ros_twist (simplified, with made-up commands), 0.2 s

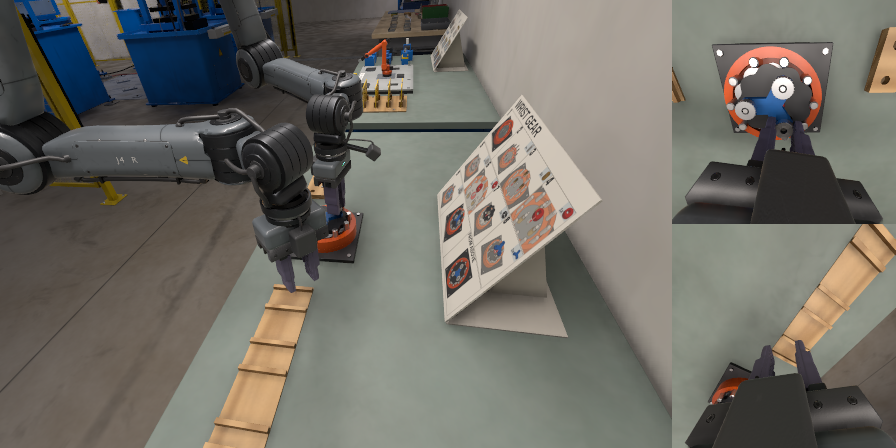R 310 -248 118, 0 0 -100, -71 -70 0, 32. L 316 18 80, 0 0 -100, 19 98 0, 24. Base. Camera 467 -615 506, -19 78 -59, 98 18 -7

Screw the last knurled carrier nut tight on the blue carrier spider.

right_twist: {linear: {x: 0.000, y: 0.000, z: 0.000}, angular: {x: 0.00, y: 0.00, z: 0.00}}
right_gripper: {position: 0.032}
left_twist: {linear: {x: 0.000, y: 0.001, z: -0.002}, angular: {x: 0.00, y: 0.03, z: -2.23}}
left_gripper: {position: 0.001}
cmd_vel: {linear: {x: 0.000, y: 0.000}, angular: {z: 0.00}}
